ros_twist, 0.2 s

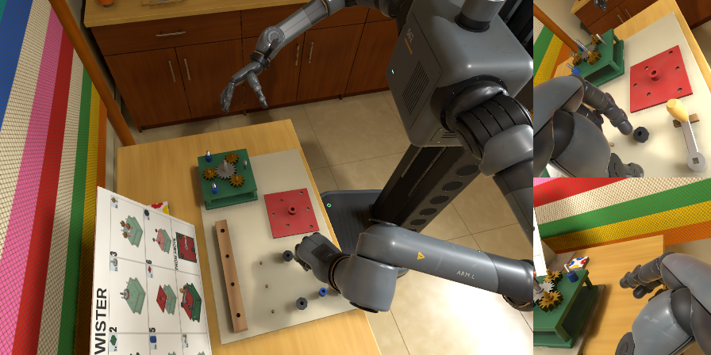R 526 -115 116, -9 80 -60, 100 9 -3, 96, tips 17 -13 122, 29 106 123, 6 107 125, -18 107 121. L 377 386 133, 1 0 -100, -52 85 -1, 18, tips 17 -22 124, 26 -70 125, 6 -43 74, -13 -40 67. Base. Camera 508 615 827, -4 -55 -84, -100 4 2

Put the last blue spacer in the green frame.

right_twist: {linear: {x: 0.000, y: 0.000, z: 0.000}, angular: {x: 0.00, y: 0.00, z: 0.00}}
right_gripper: {position: 0.096}
right_thumb: {thumb_x: 0.000, thumb_y: 0.000, thumb_z: 0.000}
right_index: {index_x: 0.000, index_y: 0.000, index_z: 0.000}
right_middle: {middle_x: 0.000, middle_y: 0.000, middle_z: 0.000}
right_ring: {ring_x: 0.000, ring_y: 0.000, ring_z: 0.000}
left_twist: {linear: {x: -0.076, y: 0.099, z: -0.108}, angular: {x: 0.01, y: -0.03, z: -0.09}}
left_gripper: {position: 0.018}
left_thumb: {thumb_x: 0.000, thumb_y: 0.000, thumb_z: 0.000}
left_index: {index_x: 0.000, index_y: 0.000, index_z: 0.000}
left_middle: {middle_x: 0.000, middle_y: 0.000, middle_z: 0.000}
left_ring: {ring_x: 0.000, ring_y: 0.000, ring_z: 0.000}
cmd_vel: {linear: {x: 0.000, y: 0.000}, angular: {z: 0.00}}
